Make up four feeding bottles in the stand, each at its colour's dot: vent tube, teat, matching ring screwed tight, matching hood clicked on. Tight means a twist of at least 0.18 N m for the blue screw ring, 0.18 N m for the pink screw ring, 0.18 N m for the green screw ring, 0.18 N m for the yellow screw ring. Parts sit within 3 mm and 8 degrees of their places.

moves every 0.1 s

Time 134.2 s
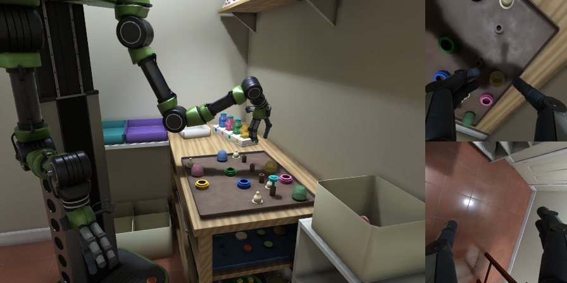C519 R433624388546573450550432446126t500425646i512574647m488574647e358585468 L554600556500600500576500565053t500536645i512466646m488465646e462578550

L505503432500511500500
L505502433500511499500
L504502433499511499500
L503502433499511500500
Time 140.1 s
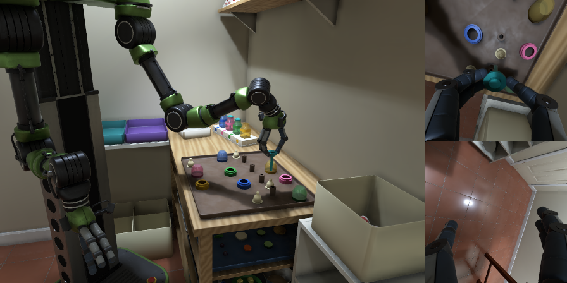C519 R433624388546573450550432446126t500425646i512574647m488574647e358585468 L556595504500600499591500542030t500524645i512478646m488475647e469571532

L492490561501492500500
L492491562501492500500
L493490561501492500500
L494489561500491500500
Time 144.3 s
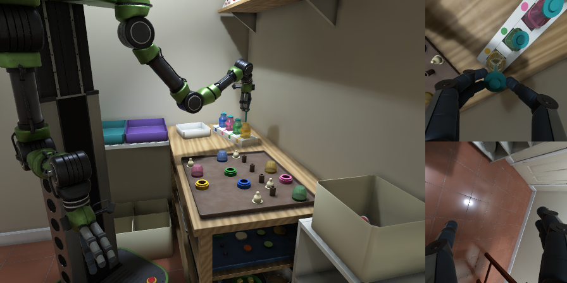C519 R433624388546573450550432447126t500425646i512574647m488574647e358585468 L547586644500600500543500590030t500524645i512478646m488476646e473565586

L499501501499500499500
L499502501
L499504500
L499505500499500499500
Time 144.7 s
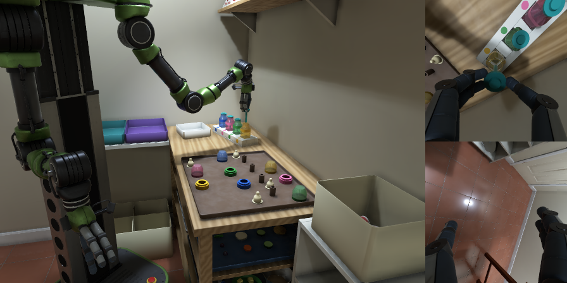C519 R433624388546573450550432447126t500425646i512574647m488574647e358585468 L548587644500600499543501590030t500524645i512478646m488476646e473566586

L499506500
L499506500
L499506500
L499506500500500499500
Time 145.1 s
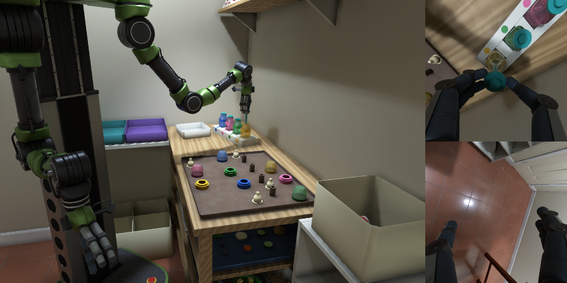C519 R433624388546573450550432447126t500425646i512574647m488574647e358585468 L548589644501600499543501590030t500524645i512478646m488476646e473566586

L498506500
L498506500
L498506500
L499506500
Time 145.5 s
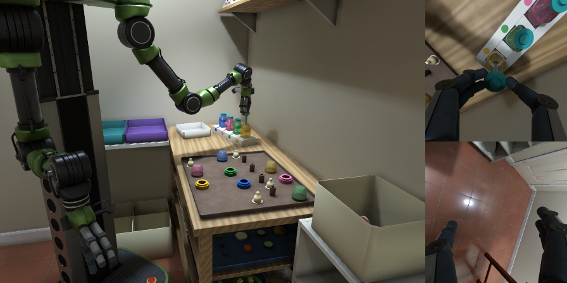C519 R433624388546573450550432447126t500425646i512574647m488574647e358585468 L548592644501600498543501590030t500524645i512478646m488476646e472567585

L499507500
L499507500
L498507500
L498506500
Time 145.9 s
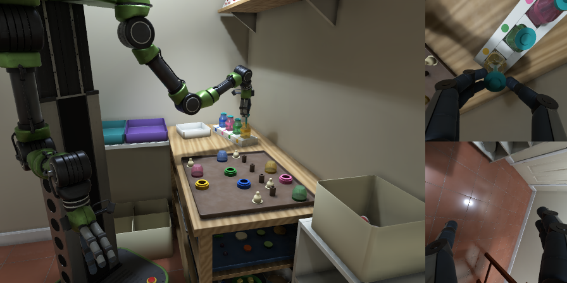C519 R433624388546573450550432447126t500425646i512574647m488574647e358585468 L548594644501600498543501590030t500524645i512478646m488476646e471567585

L498506499
L499506499
L499506499
L499506500
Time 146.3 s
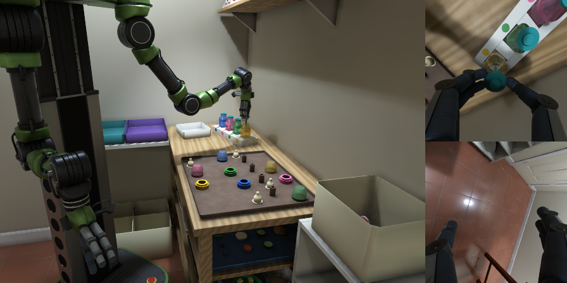C519 R433624388546573450550432447126t500425646i512574647m488574647e358585468 L548597644501600498543501590030t500524645i512478646m488476646e470568584

L499506500
L500506500
L499506500
L499506500
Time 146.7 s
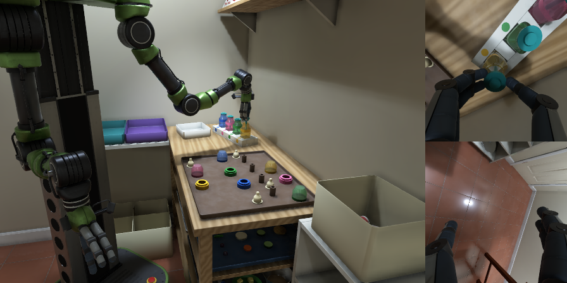C519 R433624388546573450550432447126t500425646i512574647m488574647e358585468 L548599644501600499543501590030t500524645i512478646m488476646e470568584

L498506500
L498506500
L499506500
L499507500
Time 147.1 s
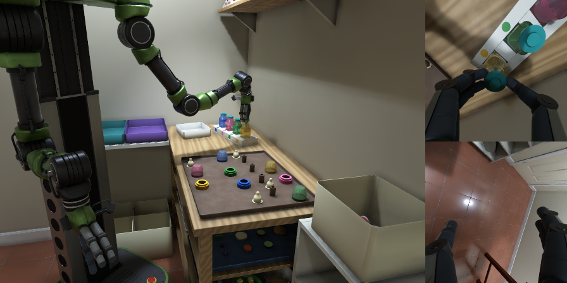C519 R433624388546573450550432447126t500425646i512574647m488574647e358585468 L548602644501600499543501590030t500524645i512478646m488476646e470569584

L499506499
L499505499
L499504499
L499503500
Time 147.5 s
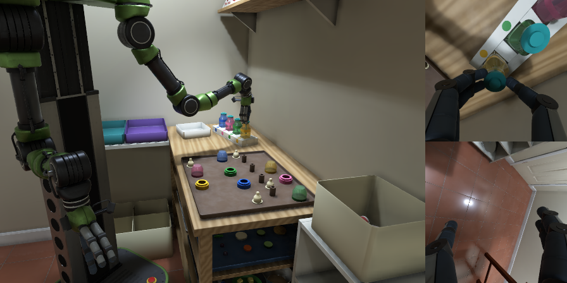C519 R433624388546573450550432447126t500425646i512574647m488574647e358585468 L548604644501600498543501590030t500524645i512478646m488476646e469569584

L499502500
L499501500
L498501499
L498501499
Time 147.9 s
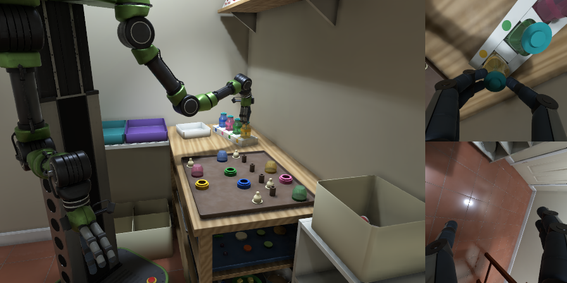C519 R433624388546573450550432447126t500425646i512574647m488574647e358585468 L548605644501600499543501590030t500524645i512478646m488476646e469569583

L498501499
hold
L498501500
hold
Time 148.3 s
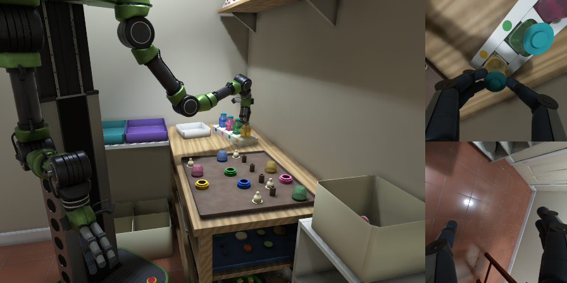C519 R433624388546573450550432447126t500425646i512574647m488574647e358585468 L548605644502600499543501590029t500524645i512478646m488476646e469569583

L499501500
L499499500
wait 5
Lt500495499i500503500m500506499
Lt500499500i500501500m500501500
Lt500501500i500499500m500499500
Lt500502500i500498500m500498500
Lt500503500i500496500m500497500
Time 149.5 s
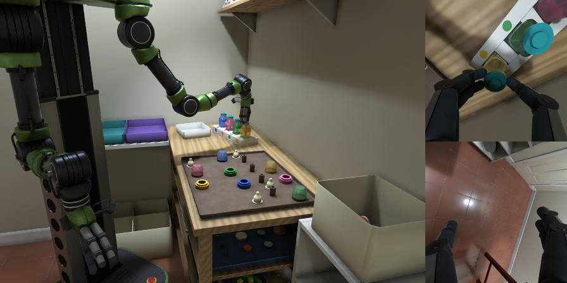C519 R433624388546573450550432447126t500425646i512574647m488574647e358585468 L548605644501600498543501590033t500525645i512477646m488474646e469569583

Lt500504500i500496500m500496500
hold
Lt500503500i500497500m500499500
hold
Li500498500
